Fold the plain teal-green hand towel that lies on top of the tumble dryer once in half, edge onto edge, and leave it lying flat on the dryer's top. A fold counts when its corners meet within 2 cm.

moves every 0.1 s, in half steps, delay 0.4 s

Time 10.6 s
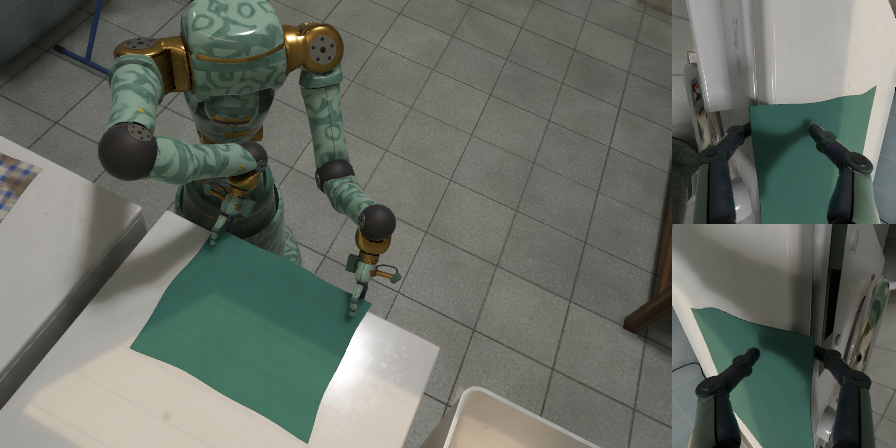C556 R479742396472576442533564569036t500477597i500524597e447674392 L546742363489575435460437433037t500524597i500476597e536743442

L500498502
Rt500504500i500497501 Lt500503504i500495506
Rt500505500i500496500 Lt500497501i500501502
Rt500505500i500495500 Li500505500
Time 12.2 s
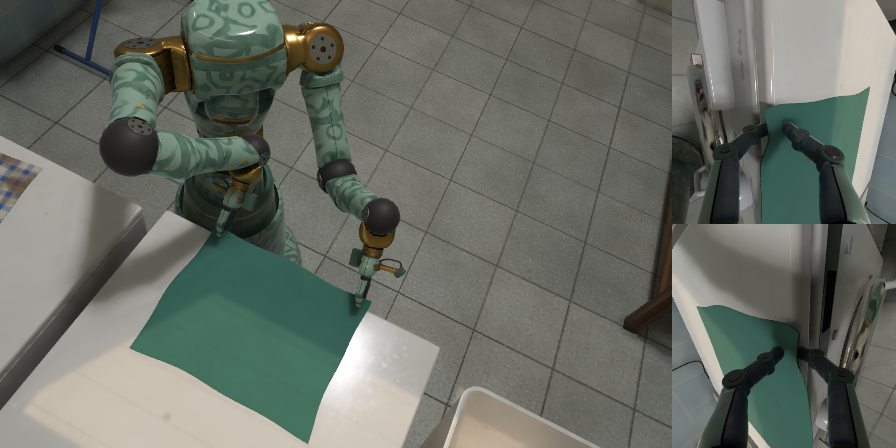C556 R480739397472576442533565569006t500496596i500513597e448673393 L547739365489575435460437433005t500503596i500487597e537743442

Ri500486495 Li500513495
hold
Rt500507496i500486495
Rt500509495i500485493 Li500512496
Rt500510494i500483492
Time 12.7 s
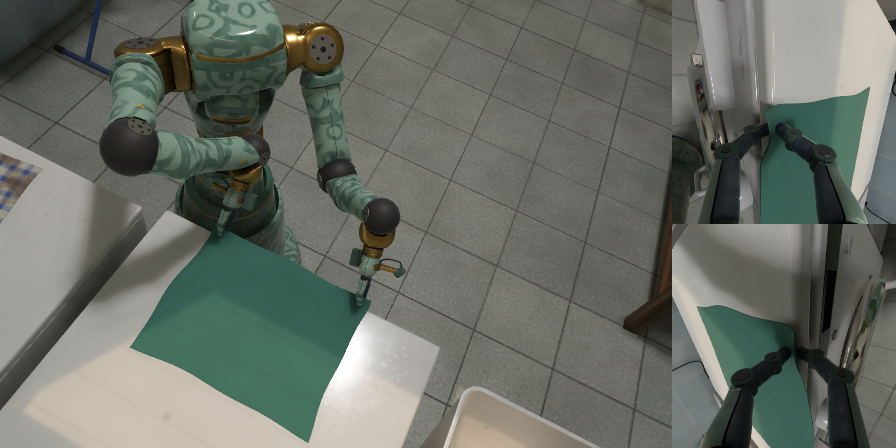C556 R480739397472576442533565569000t500500596i500511597e448673393 L547739365489575435460437433000t500498595i500488597e537743442

Ri500482491
Rt500512493i500480490
Rt500513492i500479489
Rt500514491i500478488
Ri500476487
Rt500515490i500475486
Rt500516489i500474484
Rt500517488i500473483
Rt500518487i500472482
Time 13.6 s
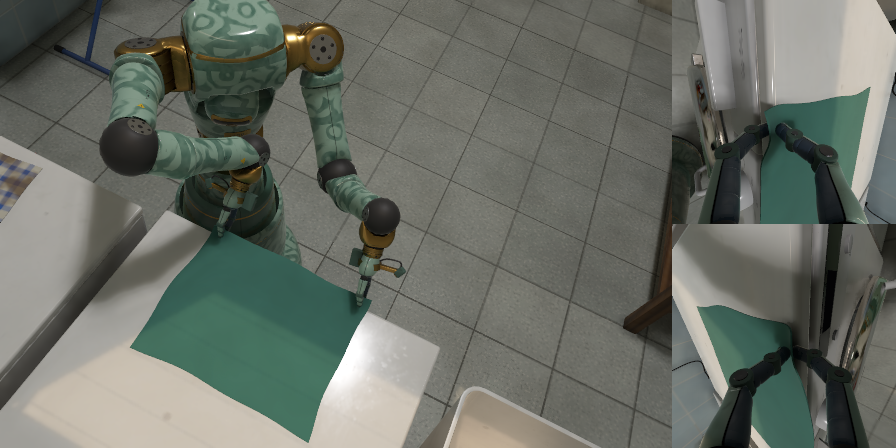C556 R480739397472576442533565569000t500500596i500511597e448673393 L547739365489576435460437433000t500499595i500488597e537743442

Rt500519486i500471480
Rt500520485i500470479
Rt500520484i500469477
Rt500521483i500468476
Rt500522482i500467474
Rt500522481i500466473
Rt500523480i500465471
Rt500524479i500465470
Ri500464469
Rt500525477i500463467
Ri500463465
